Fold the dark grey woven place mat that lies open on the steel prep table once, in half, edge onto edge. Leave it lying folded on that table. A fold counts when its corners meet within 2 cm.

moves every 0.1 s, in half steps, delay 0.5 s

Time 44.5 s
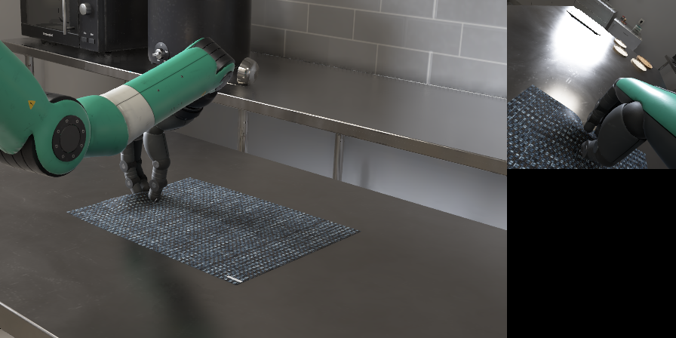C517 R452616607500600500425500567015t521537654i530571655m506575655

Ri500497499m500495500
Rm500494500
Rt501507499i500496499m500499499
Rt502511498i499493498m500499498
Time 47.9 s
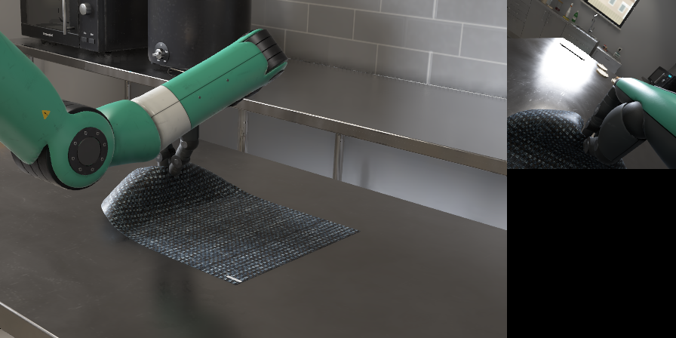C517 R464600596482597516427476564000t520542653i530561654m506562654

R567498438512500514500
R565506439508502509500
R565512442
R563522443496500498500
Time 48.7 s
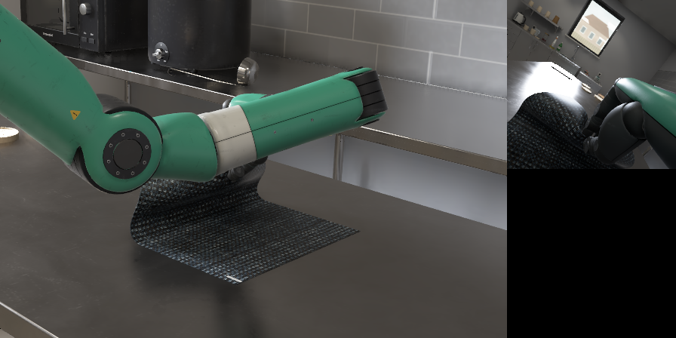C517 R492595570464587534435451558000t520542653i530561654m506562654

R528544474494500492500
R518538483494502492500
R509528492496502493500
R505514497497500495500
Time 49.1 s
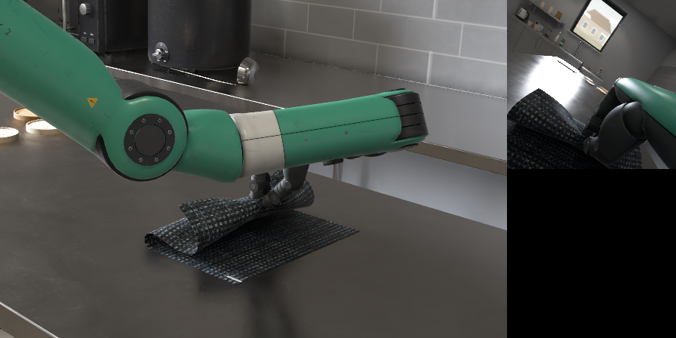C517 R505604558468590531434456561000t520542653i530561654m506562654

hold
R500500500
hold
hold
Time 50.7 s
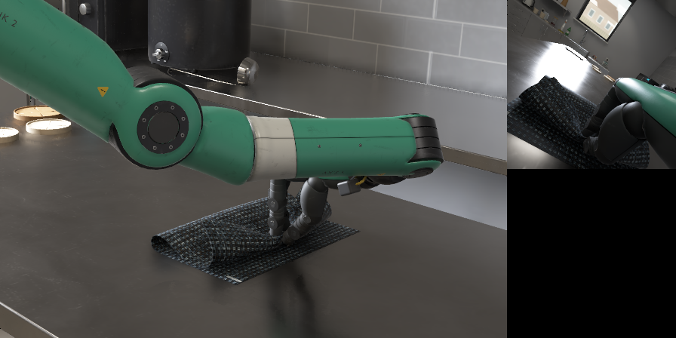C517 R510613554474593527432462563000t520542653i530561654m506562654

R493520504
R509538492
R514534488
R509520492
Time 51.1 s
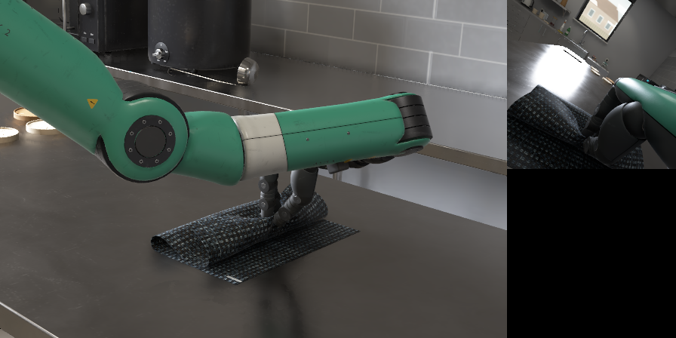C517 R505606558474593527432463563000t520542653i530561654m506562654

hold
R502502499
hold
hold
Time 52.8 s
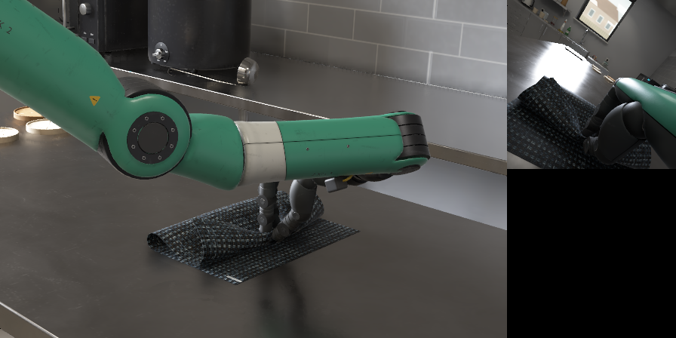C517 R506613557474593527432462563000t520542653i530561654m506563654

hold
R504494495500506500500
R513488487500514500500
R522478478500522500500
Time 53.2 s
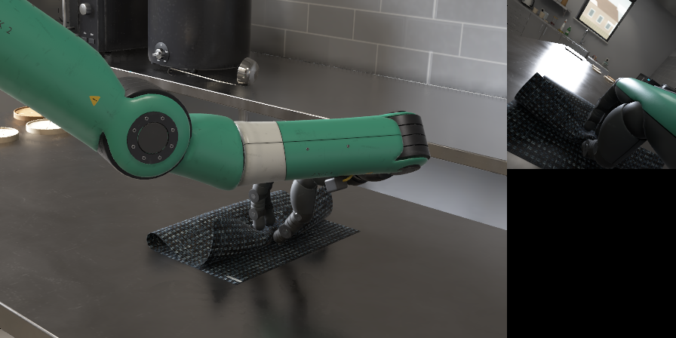C517 R506613557474593527432462563021t521537653i530578656m506578654

R527468475500528500500
R525460473500530500500
R525456473501532502500
R525450476501532502500
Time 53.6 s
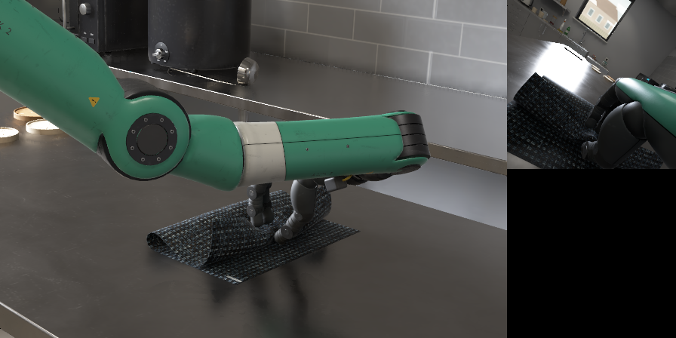C517 R507612557474593527433463564025t521535653i530581655m506580654

R522444478500532500500
R515448483500528500500
R509458489500522500500
R507474496502514499500
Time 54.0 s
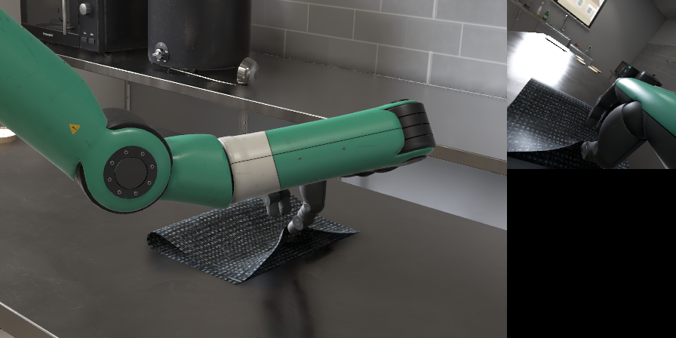C517 R513604551482593532449463578025t521535653i530581655m506581654

R501490497
R500498500501502502500
hold
hold
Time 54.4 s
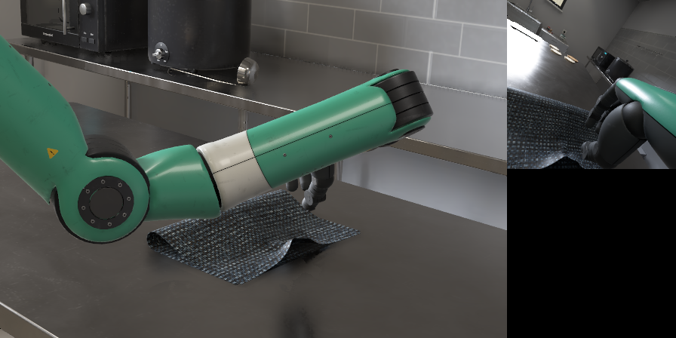C517 R518593547489593535468463587025t521535653i530581655m506581654

hold
hold
hold
hold
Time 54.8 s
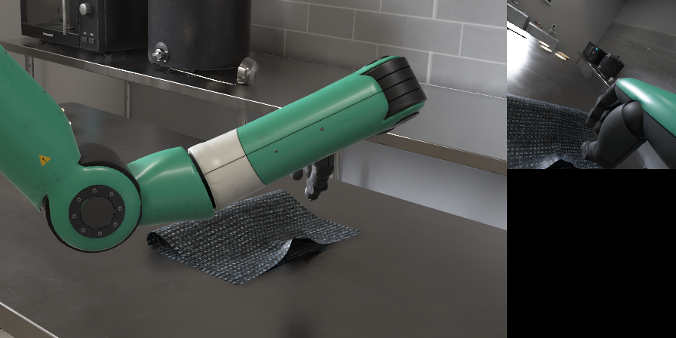C517 R518590546491593537473462589025t521535653i530581655m506581654

hold
hold
hold
hold
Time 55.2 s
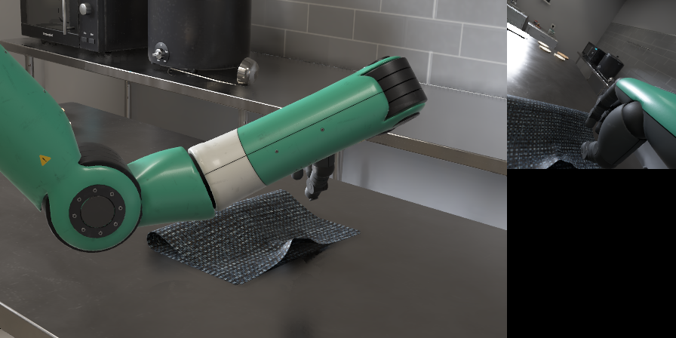C517 R518590546491593537473462588025t521535653i530581655m506581654

hold
hold
hold
hold
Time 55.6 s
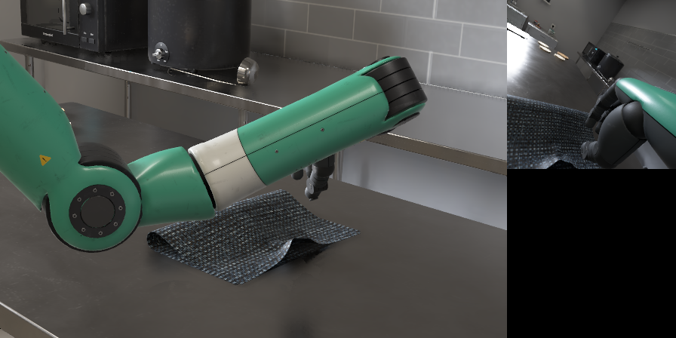C517 R518590546491593537473462588025t521535653i530581655m506581654

done
